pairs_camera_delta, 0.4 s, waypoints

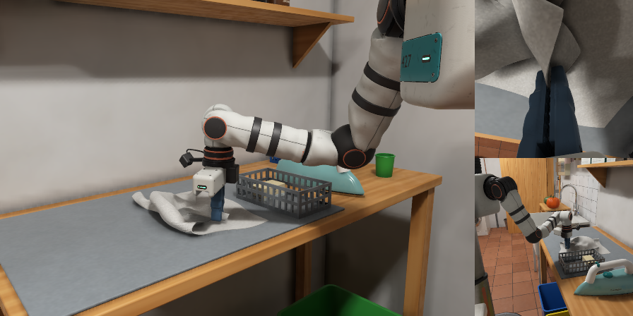R -44 124 855, -3 97 24, 25 -23 94, 2. Camera 317, -1 -98 -20

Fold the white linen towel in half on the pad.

position x=+19 y=-48 z=-20 rotation rx=-3.1 ry=+11.4 rz=+0.8 grip=-2
